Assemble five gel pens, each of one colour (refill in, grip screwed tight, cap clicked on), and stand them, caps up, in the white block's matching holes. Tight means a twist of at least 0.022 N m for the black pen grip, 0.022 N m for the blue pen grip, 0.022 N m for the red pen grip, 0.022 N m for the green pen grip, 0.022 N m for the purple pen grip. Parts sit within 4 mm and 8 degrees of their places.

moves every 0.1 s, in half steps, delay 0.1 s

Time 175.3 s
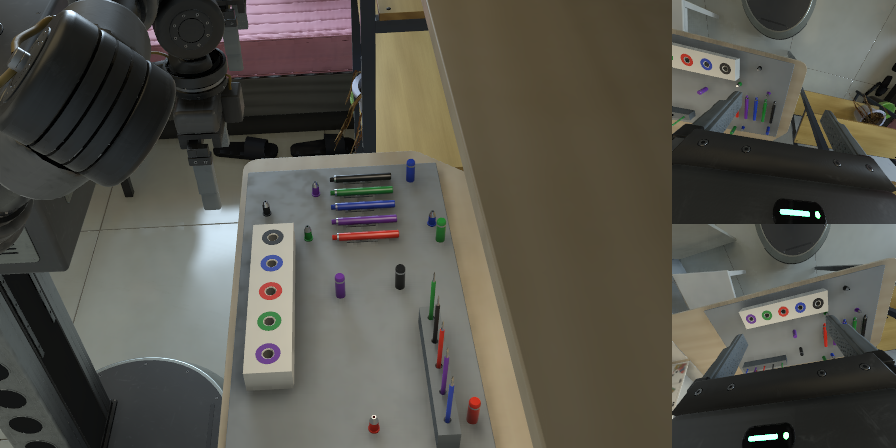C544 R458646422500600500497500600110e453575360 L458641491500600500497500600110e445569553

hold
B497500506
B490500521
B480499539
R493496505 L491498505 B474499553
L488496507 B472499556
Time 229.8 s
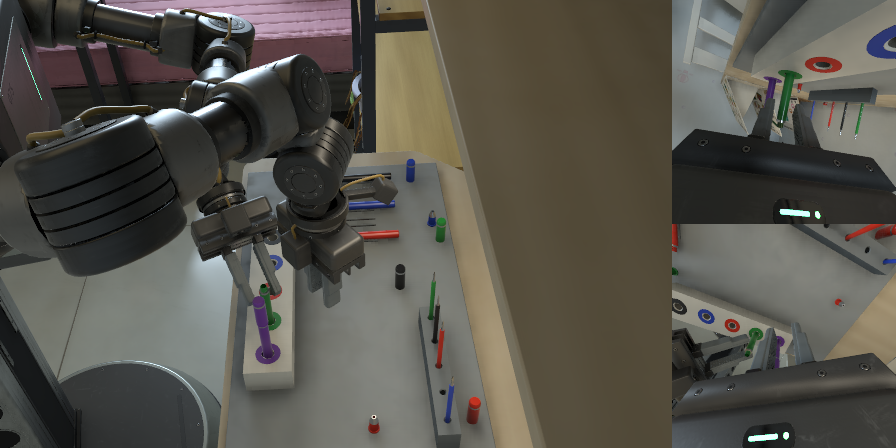C544 R494675398499600500567501426022e455589353 L469688406540549422589500545026e446660524

R633486534499428497500e555514610
R612490531501438498500
R587494523501452498500
R554496513501470498500
R526496506499486497500
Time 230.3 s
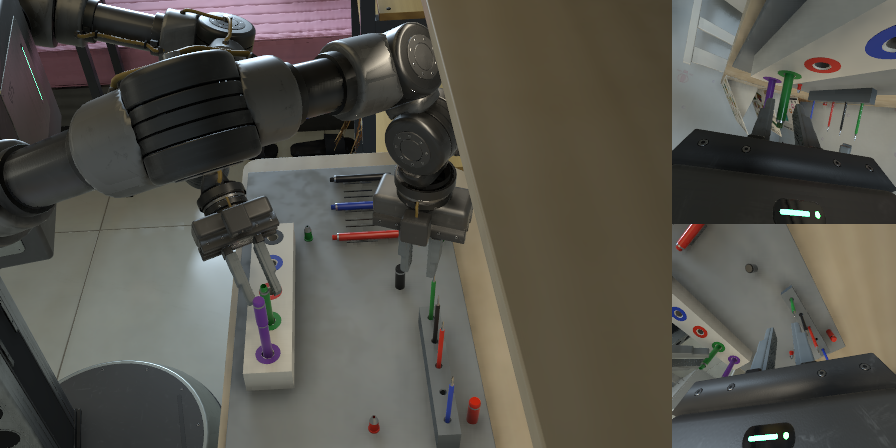C544 R522673405499600500596501471022e467591377 L469688406539549422589500545026e446660524

hold
hold
hold
hold
hold
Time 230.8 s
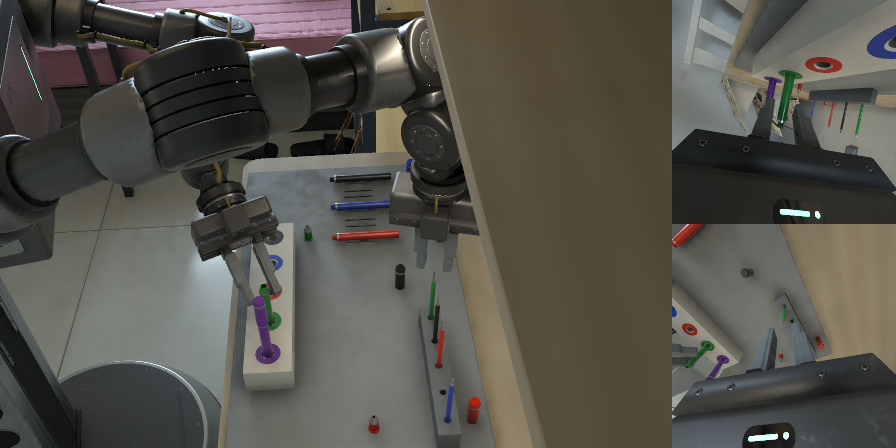C544 R526673406500600500597500477022e468591381 L469687406539549422589500545026e446660524

hold
R499508502
R499518502
R501534503e512530490
R501542503
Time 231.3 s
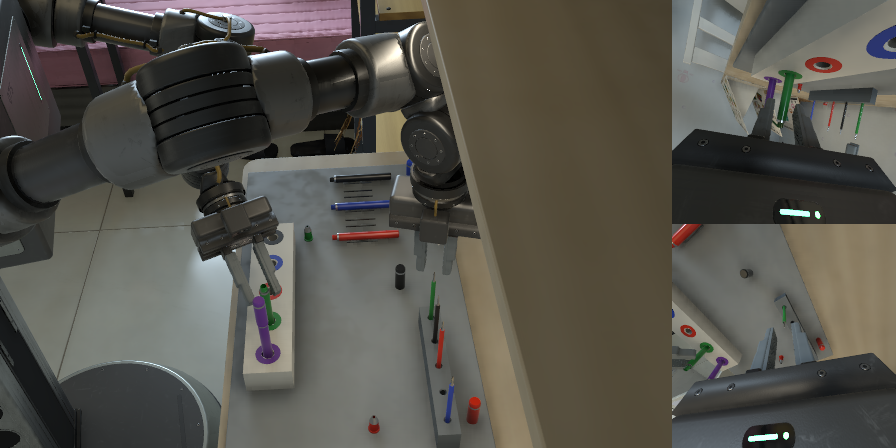C544 R526675406500600500597500477022e468592381 L469687406539549422589500545026e446660524

R502538501
R502526501500498500478
R499514502
R497508501
hold
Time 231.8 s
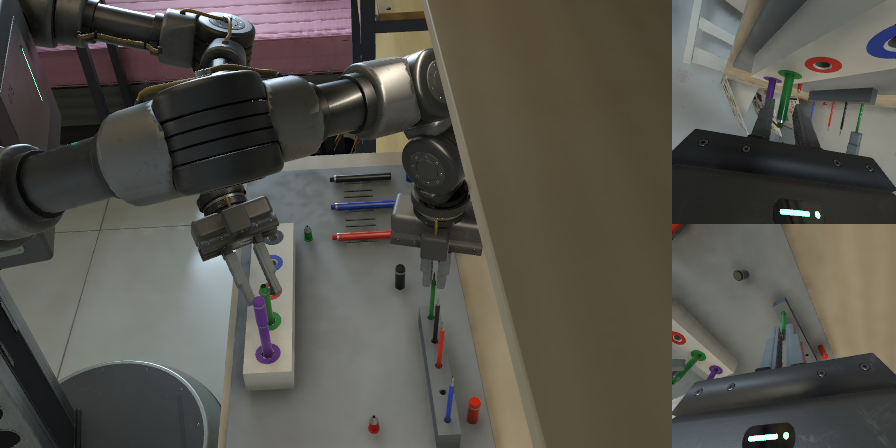C544 R526682407500600500597500478005e471598380 L469687406539549422589500545026e446660524

R500502500
hold
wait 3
R500496500
R500488500
R500472500
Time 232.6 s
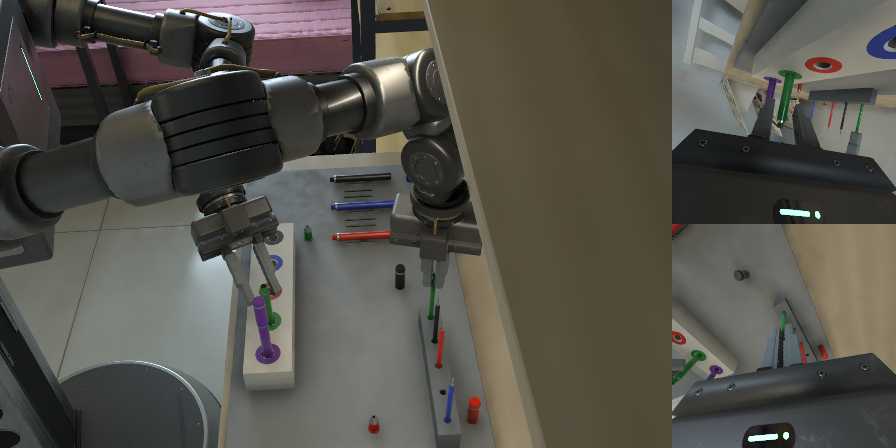C544 R526681407500600500597500478005e471598379 L469688406539549422589500545026e446660524

R500456500
R497450501500498500500
R493454501500494500500
R476464499498480495500
R454470498495462491500
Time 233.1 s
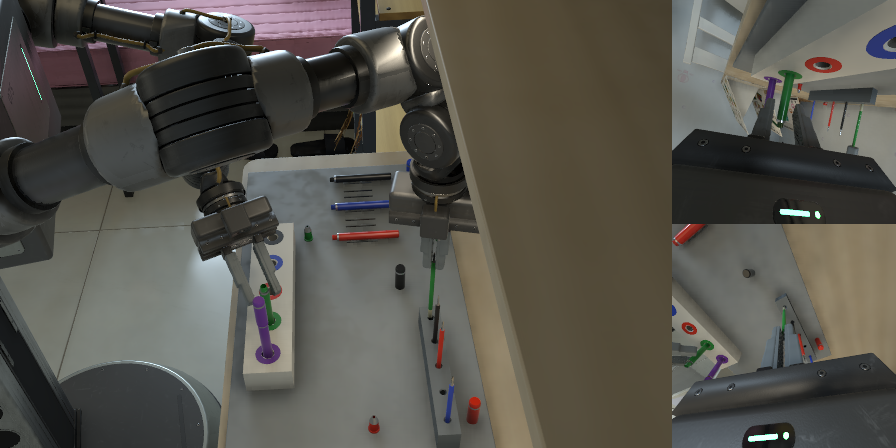C544 R525672407501600500598499480005e469593381 L469687406539549422589500545026e446660524

R419470496491442487500
R391468495490426484500
R372462497490416488500
R363460497490414497500
R361456496492414507500e432456444
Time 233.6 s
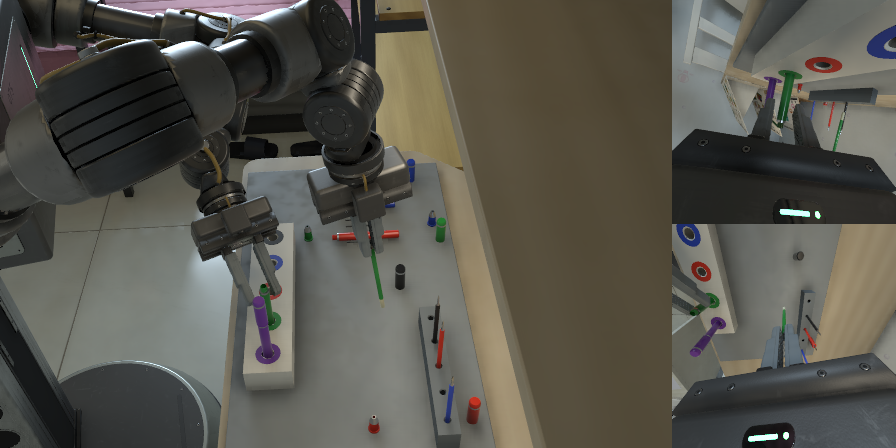C544 R502664406513599497593489536005e456582364 L469687406539549422589500545026e446660524

R365454498495414515500e433458451
R377454500497424519500
R395458500499436520500
R427470499501456516500
R458484499501474512500
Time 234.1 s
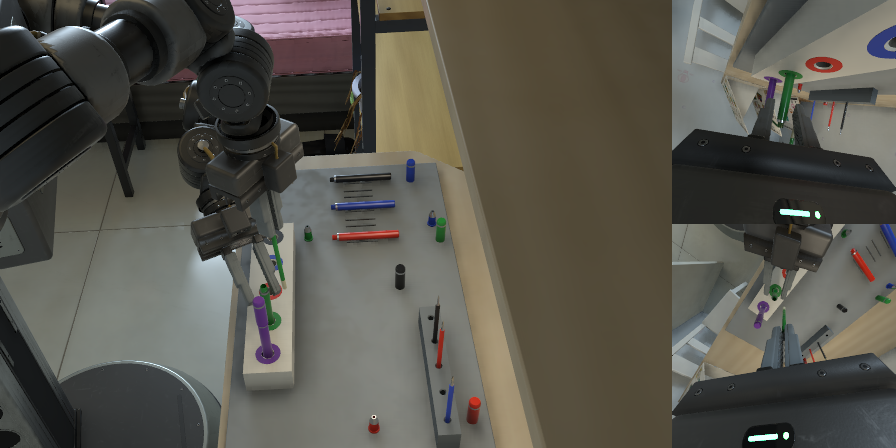C544 R473653406504600500554498584005e442573352 L469687406539549422589500545026e446660524

R484494501501488507500
hold
hold
hold
hold
hold
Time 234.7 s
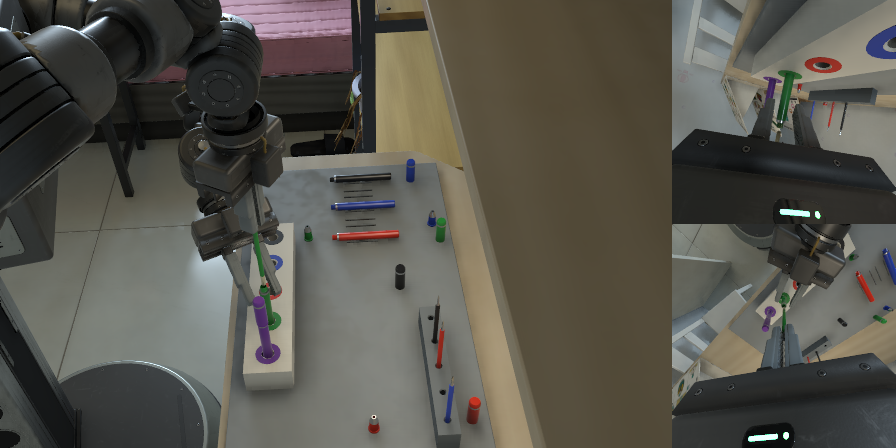C544 R470652406500600501547499588005e440572350 L469687406539549422589500545026e446660524

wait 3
R497502501
R497506501
R499510502
R500510500
R500510500
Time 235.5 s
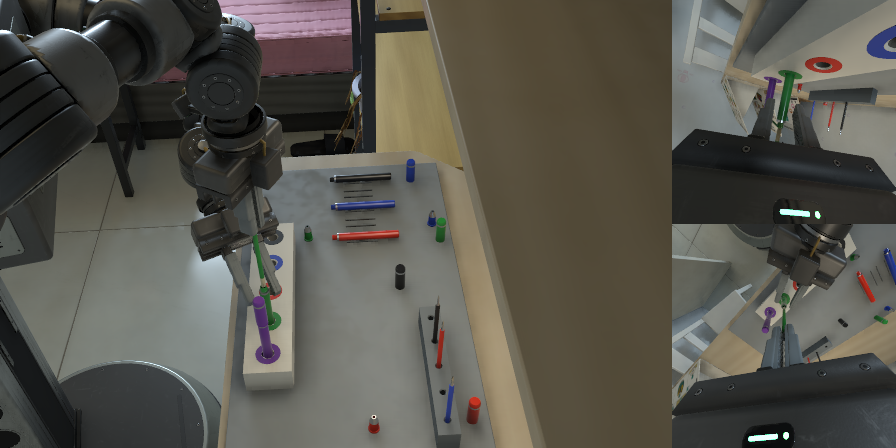C544 R469653406500600500547499588005e440573350 L469687406539549422589500545026e446660524

R500508500
R499506502
hold
hold
hold
R498510499
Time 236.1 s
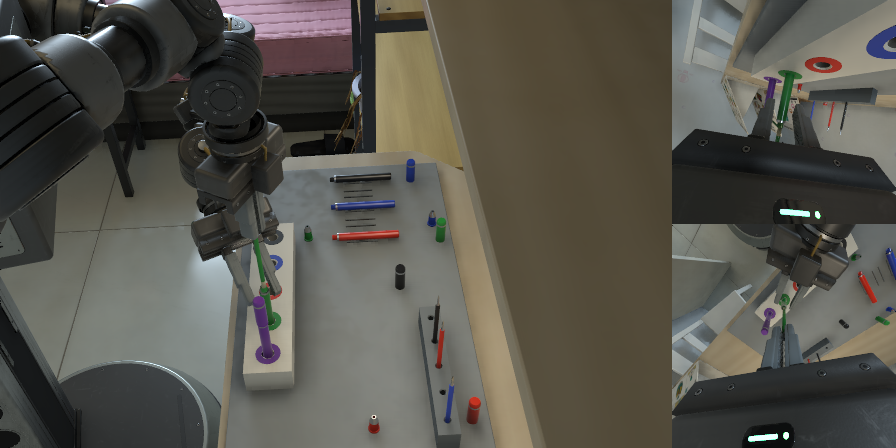C544 R469655406500600500547499588005e441574350 L469687406539549422589500545026e446660524

R498522499
R500544500
R502564501
R500582500
R500586500e546554498
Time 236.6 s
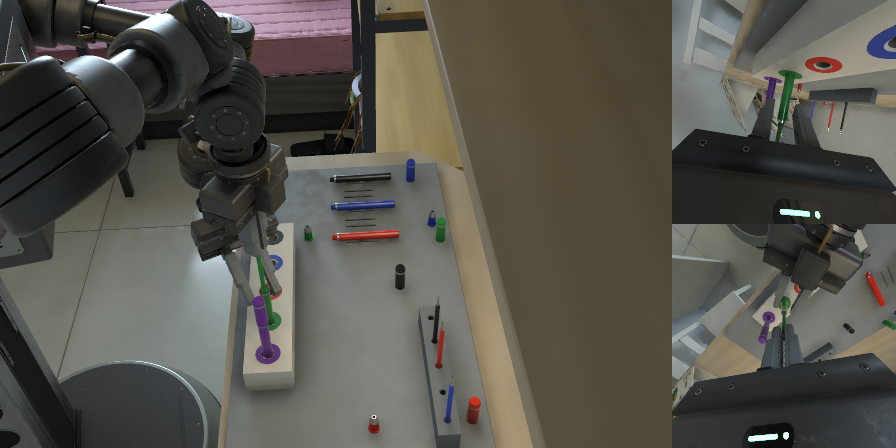C544 R469665406500600500547500588005e445577350 L469687406539549422589500545026e446660524

R500572500e539550497
R500556500
R498532499
R497514501
hold
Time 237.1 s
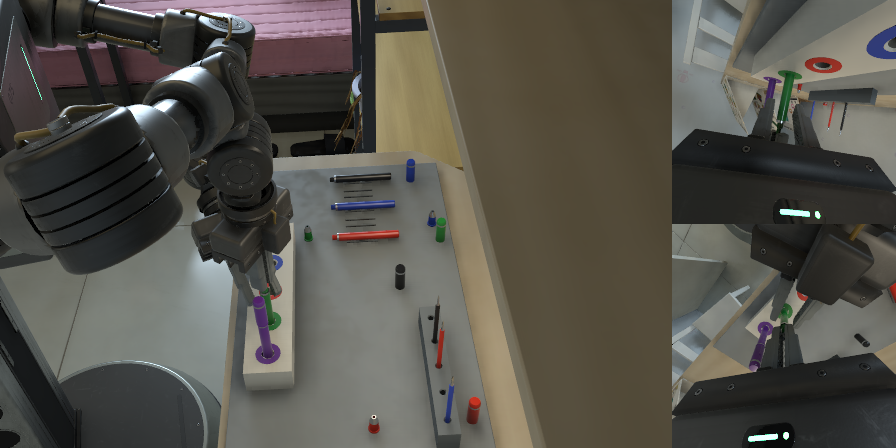C544 R469679406500600500547500588005e453587350 L469688406539549422589500545026e446660524

R500500500
hold
hold
R500500500500500500517 L500502500
R499498502500502500500 L498504499
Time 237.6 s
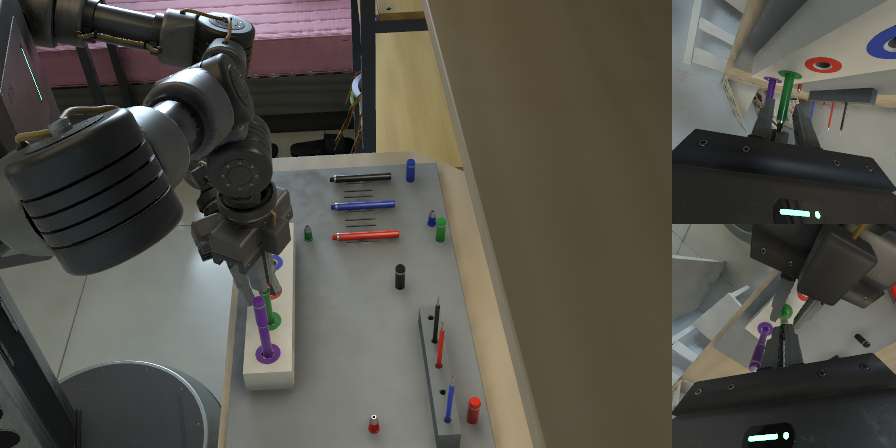C544 R469679406500600501547499588005e453588350 L469688406539549422589500545026e446660524

R499488502498508499500 L498506499
R501472503498518499500 L499506497
R503446508497540496500 L501506498498500499500
R505424521496560496508
R513420551494578495500 L500502500
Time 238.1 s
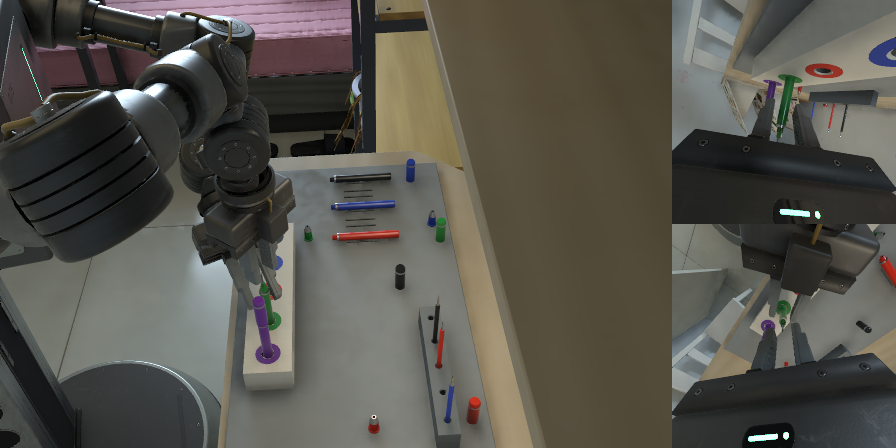C544 R470672407502600499563500578028e451585351 L469689406540549422589500545026e445661524

R520428581493588496500e505440598 L499500502
R526450609491592496500e519450632
R531468627490594497500e527466652
R531486636489596499500e528482665
R530498633491594500500e518494663
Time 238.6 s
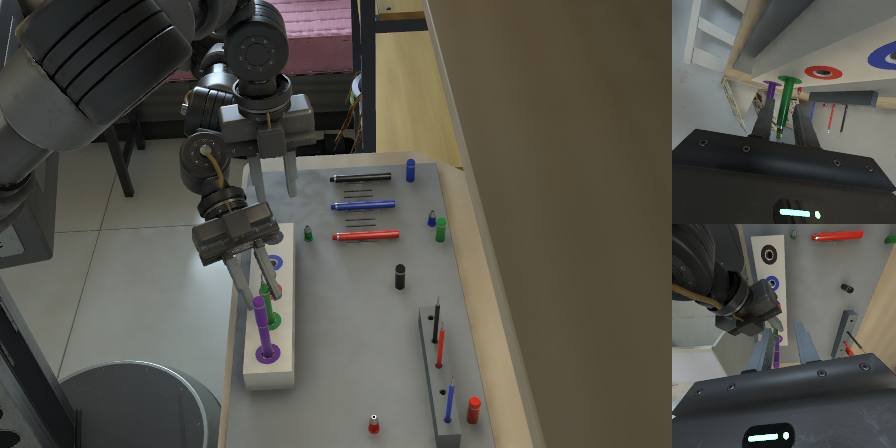C544 R476658430501600490599501514030e453572376 L469689406540549422589500545026e445662524

R527520621491596500500e523518647
R522544600492596503500
R514580567493594505500
R506608537493594505500
R502626514493590505500
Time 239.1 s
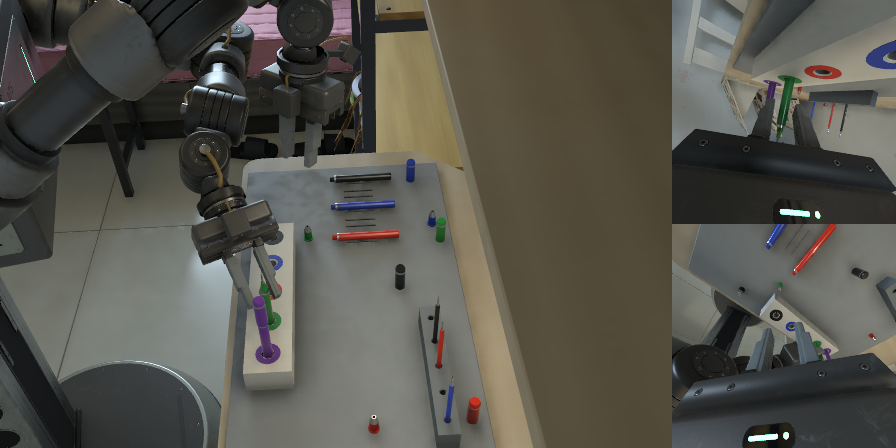C544 R481669454488598486579501438030e461579408 L469689406540548422589500545026e445662524

R498626504495586506500
R497604501496570504500
R496574503498550504500
R497540501500528500500
R497516501500512500500
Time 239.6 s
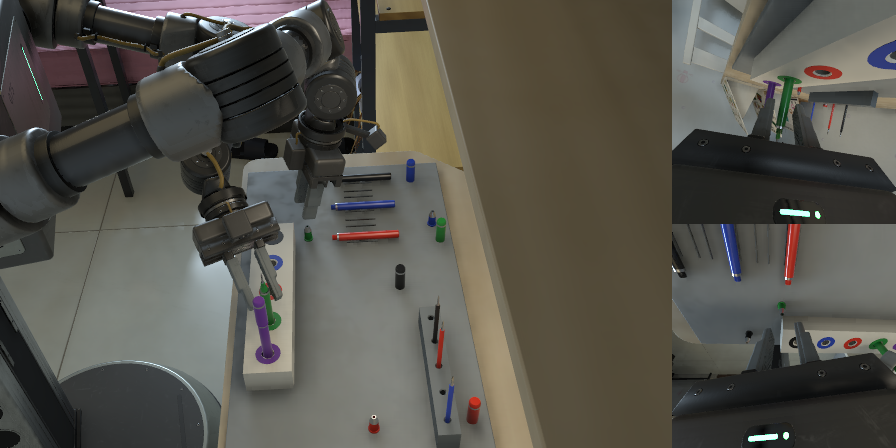C544 R481693456477597493531500405030e474602407 L469689406540549422589500545026e445662524

hold
hold
hold
R500510500
R500524500
R500544500
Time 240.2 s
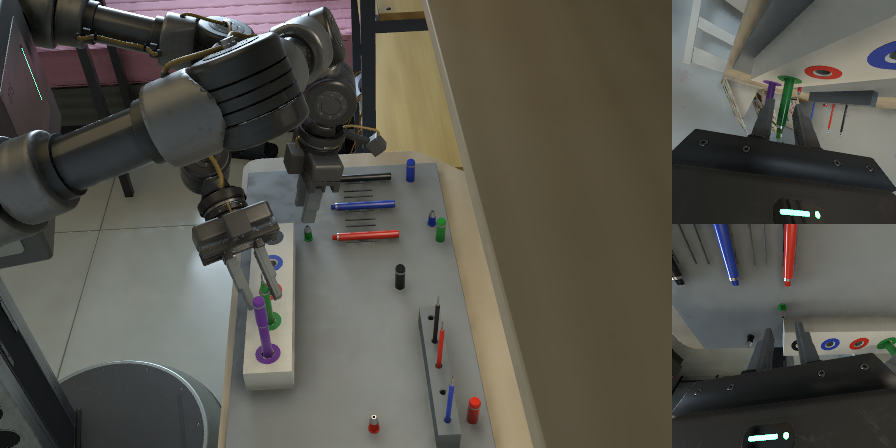C544 R480695456477597493529500404030e475605406 L469689406540549422589500545026e445662524

R500556500
R500554500e507530508
R500538500501500498470
R498520499
R498510499
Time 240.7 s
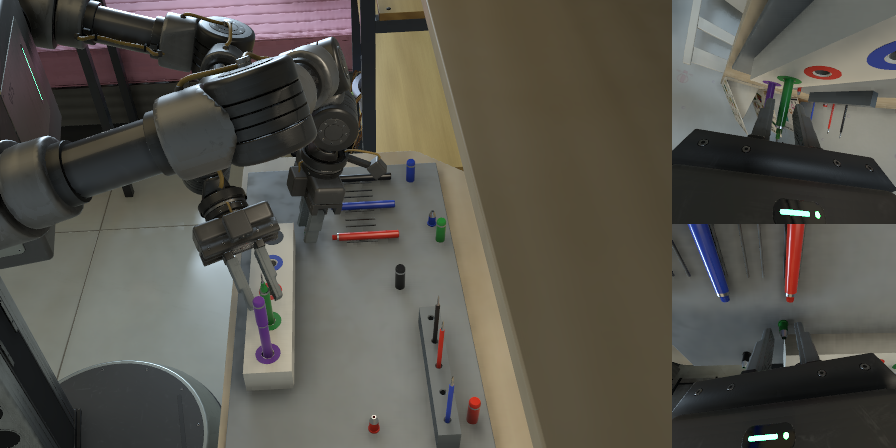C544 R481706456477597493529500404030e476611407 L469689406540549422589500545026e445662524

hold
hold
hold
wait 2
R500492500
R500482500
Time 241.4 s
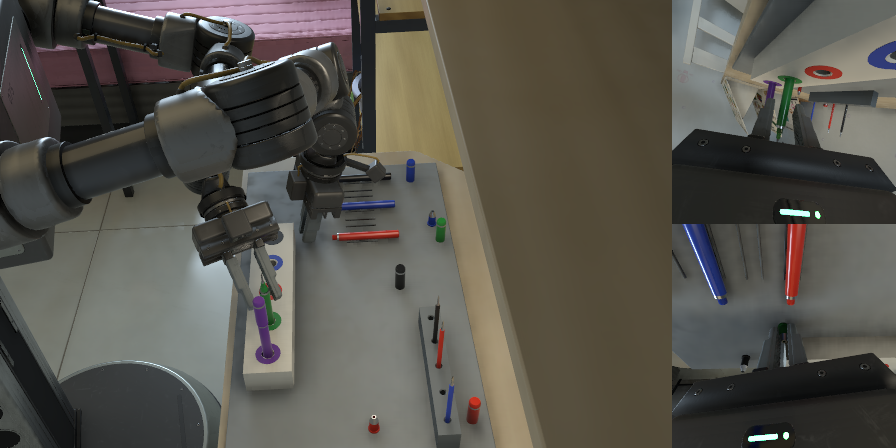C544 R480707456477597493529500404011e477612407 L469689406540549422589500545026e445662524

R498454499
R500428496
R503400481
R504384464e467406468
R508382439e460398451
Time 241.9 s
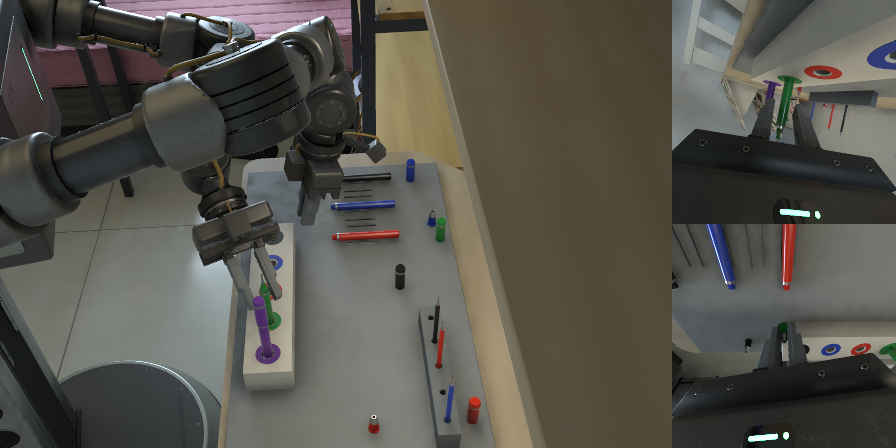C544 R481694454478597494529500404011e474604404 L469689406540549422589500545026e445662524

R507390419
R500404400
R491422388e450432411
R477444379e447442400
R463466377
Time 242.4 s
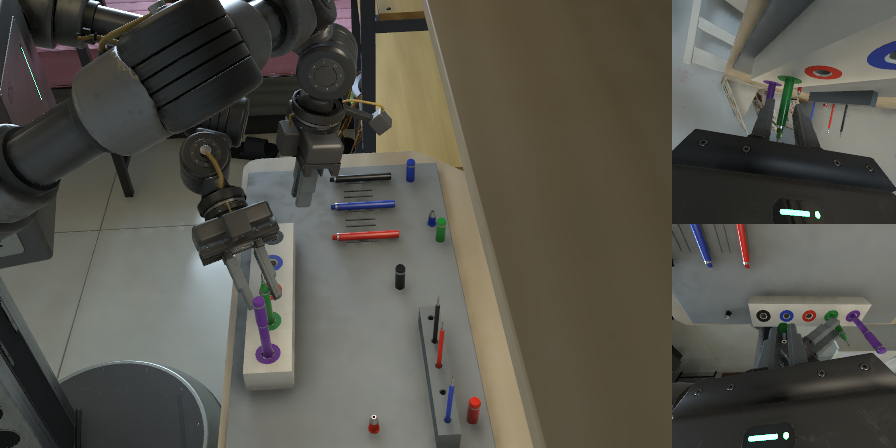C544 R481669434478597494529501404011e464583386 L469689406540549422589500545026e445662524

R452496385
R449522396
R459546424
R471556455
R485552481
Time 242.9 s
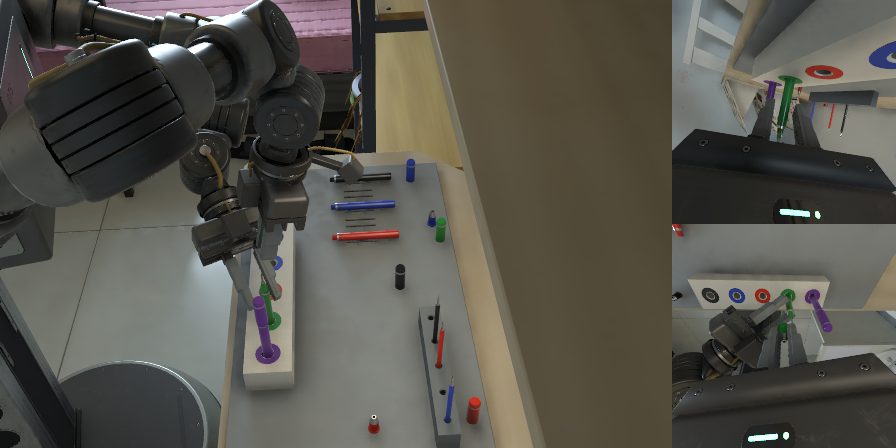C544 R471669408478597494529501404011e455582361 L469689405540549422589500545026e445662524

R494538495
R500522500
R500510500
hold
hold
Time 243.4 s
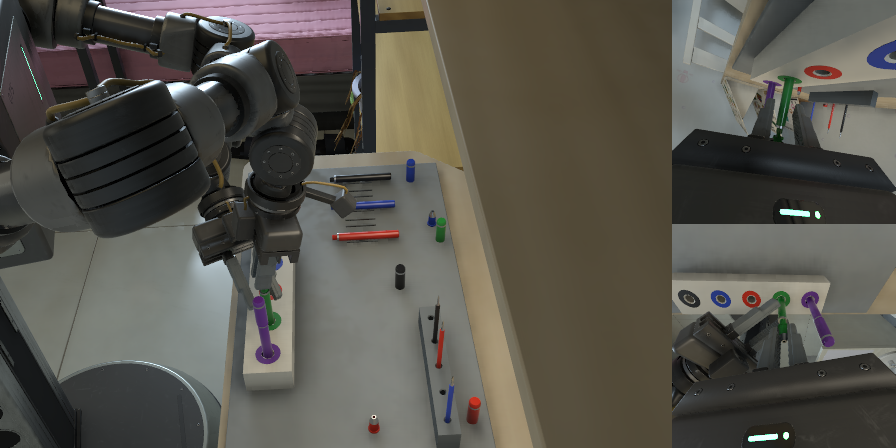C544 R469678406477597493529500404011e458587358 L469689406540549422589500545026e445662524

hold
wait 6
R500504500
R500506500
R500510500
R499510502
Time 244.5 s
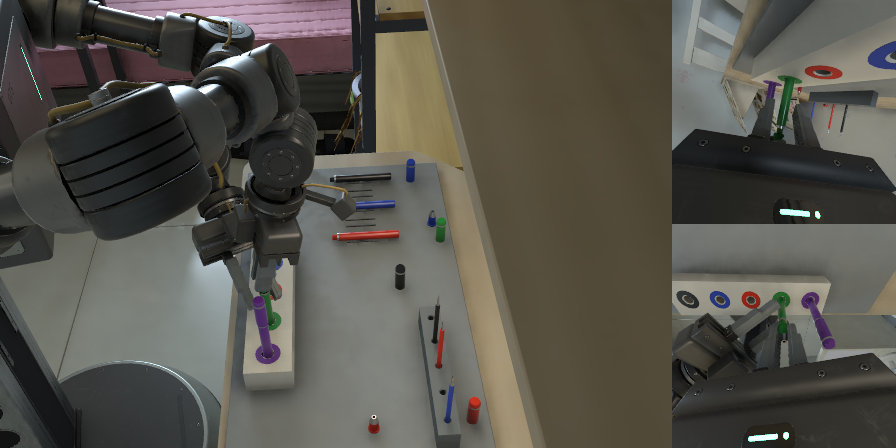C544 R469678406477597493529500404011e458588358 L469689406540549422589500545026e445662524

R499510502
R499506502
R500504500
hold
hold
hold
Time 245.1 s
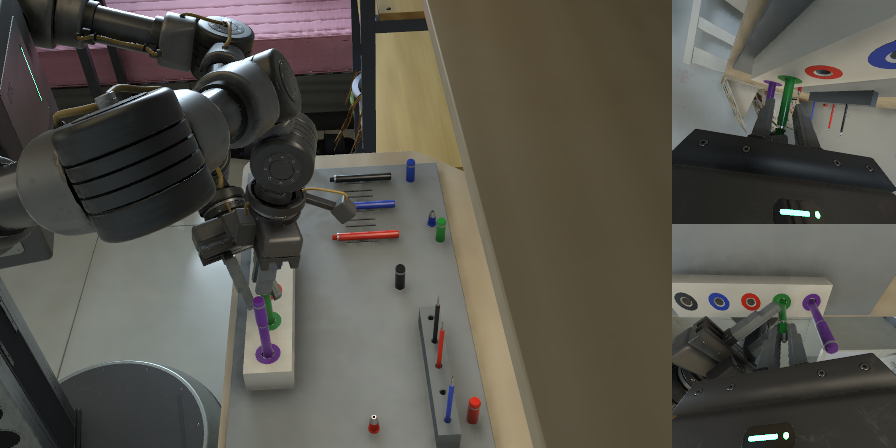C544 R469680406477597493529500404011e459589358 L469689406540549422589500545026e445662524

R500504500498500499515
hold
hold
hold
hold
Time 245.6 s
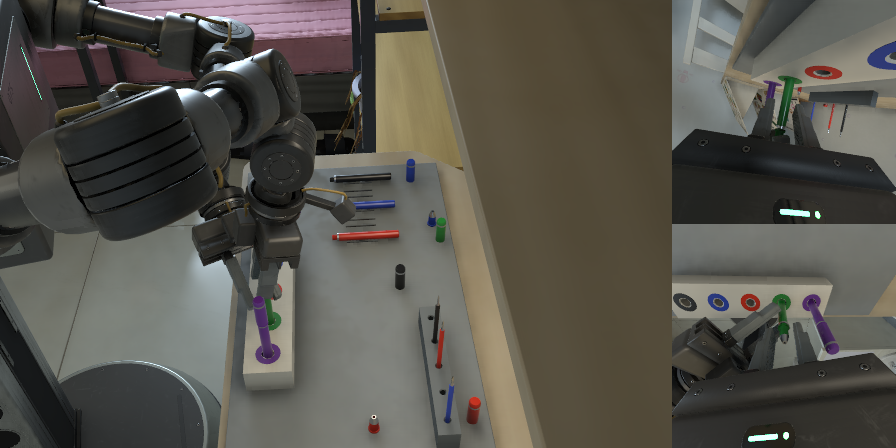C544 R469681406478597493529499404026e459589359 L469689406540549422589500545026e445662524

hold
R500494500
R502486501500498500500
R505476503503488499500
R508468502504470497500
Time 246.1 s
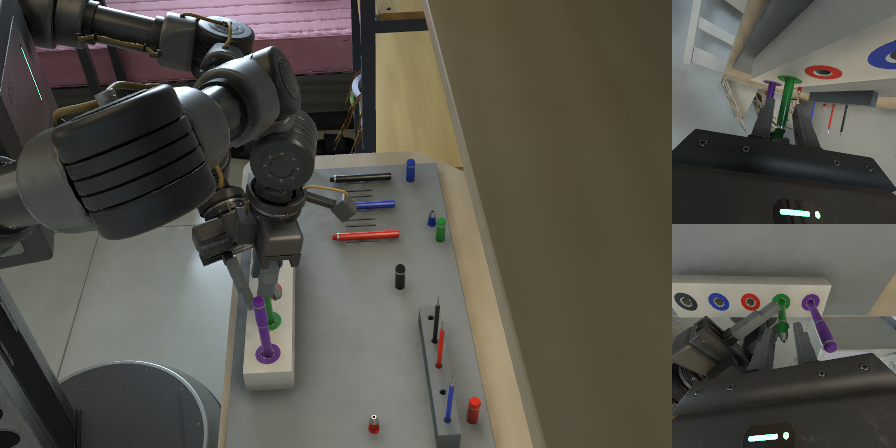C544 R469679406478597493530500405026e459588359 L469689406540549422589500545026e445662524

R507466499503446495500
R505472498503424495500
R504480500505408494500
R503486499505400494500e485474508
R503488499507398495500e482476500
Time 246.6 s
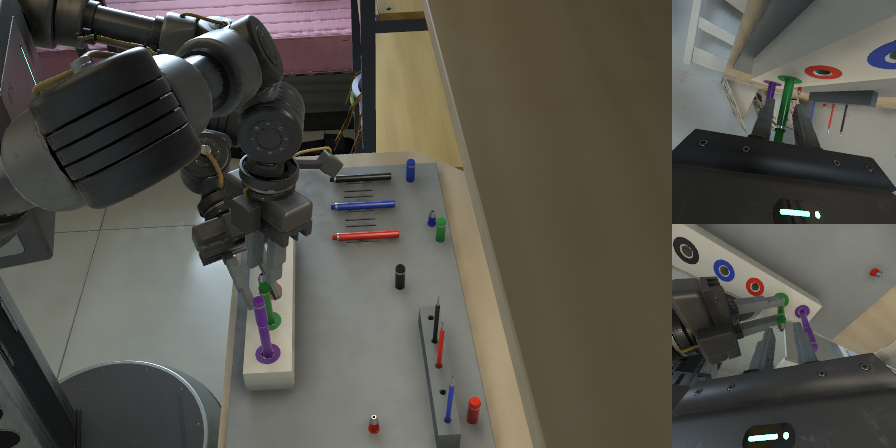C544 R471673406488598487576501435026e456582361 L469689406540549422589500545026e445662524

R501488498508398497500e482482491
R502488501510398498500e480490481
R499488502509398500500
R497490501509398500500
R497494501510398503500
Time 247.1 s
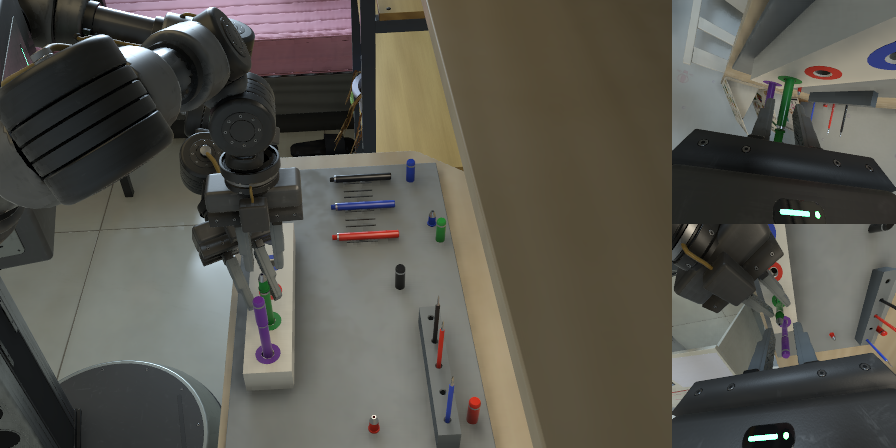C544 R471670406502599489599500517026e451578359 L469689406540549422589500545026e445662524

R496500500509398504500e488508470
R495504502506396505500
R495508502505400507500
R495510502505410507500
R497508501504428506500e500510491
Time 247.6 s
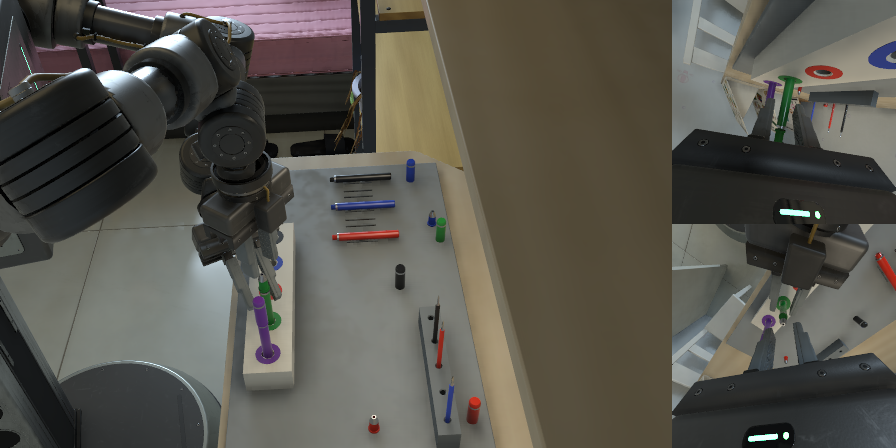C544 R470670406503600498552500585026e449581352 L469689406540549422589500545026e445662524

R497506501503450504500
R497502501501470503500
hold
hold
hold
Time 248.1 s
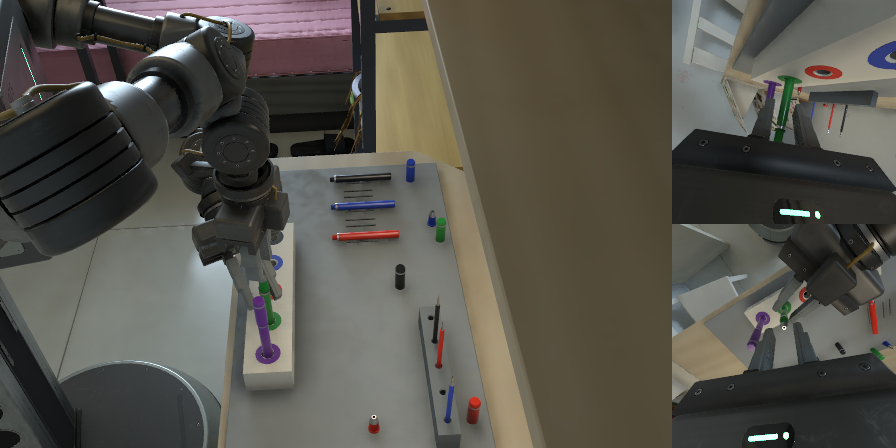C544 R470671406500600500523500597026e449582350 L469689406540549422589500545026e445662524

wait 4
R500506500
R500514500498500499500
R501528498
R500538500
R500536500
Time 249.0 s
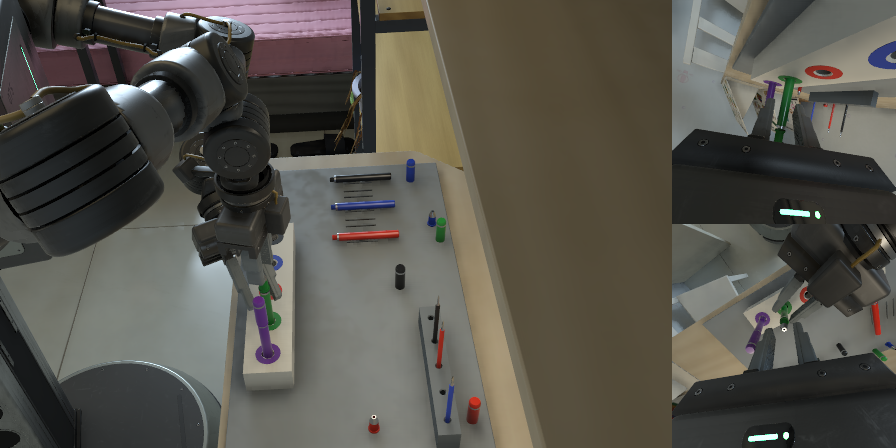C544 R470674406500600500523500597026e451584351 L469689406540549422589500545026e445662524

R500526500500500500474
R500514500
hold
R499502502
hold
